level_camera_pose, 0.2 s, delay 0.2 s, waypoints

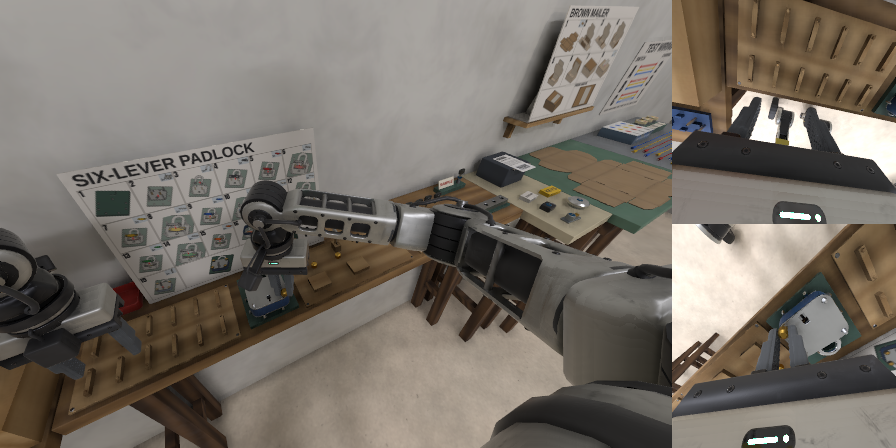R -106 433 313, 0 100 0, -100 0 1, 13. L -345 396 164, 0 100 0, 88 0 48, 61. Base. Camera 488, 0 64 77, 100 0 0
R473608328500600500400500501013 L414599291500600500588500548061 B500500500

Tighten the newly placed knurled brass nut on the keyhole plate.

R473608328500600500400500500020 L414599291500600499588500547061
